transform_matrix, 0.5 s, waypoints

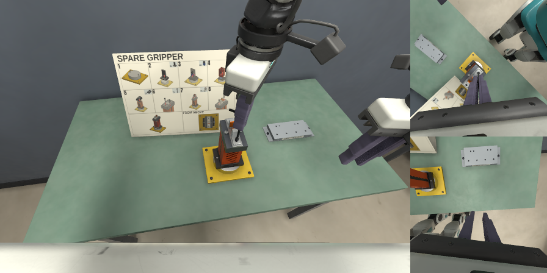R 335 -349 1003, 1 0 -100, -6 -100 0, 24. L 395 -80 1062, 0 0 -100, -86 50 0, 4. Base. Head 0 54. Camera 142 0 1359, 58 0 -81, 0 -100 0
right matrix: 0.998 -0.062 0.005 0.335 -0.062 -0.998 0.000 -0.349 0.005 0.000 -1.000 1.003; gripper: 0.024
left matrix: -0.503 -0.864 -0.002 0.395 -0.864 0.503 -0.002 -0.080 0.003 0.001 -1.000 1.062; gripper: 0.004
base: 0.000 0.000 0.000
head: 0.001 0.949

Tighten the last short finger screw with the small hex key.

left matrix: -0.999 -0.037 -0.002 0.396 -0.037 0.999 0.000 -0.082 0.002 0.000 -1.000 1.062; gripper: 0.000
head: 0.002 0.947
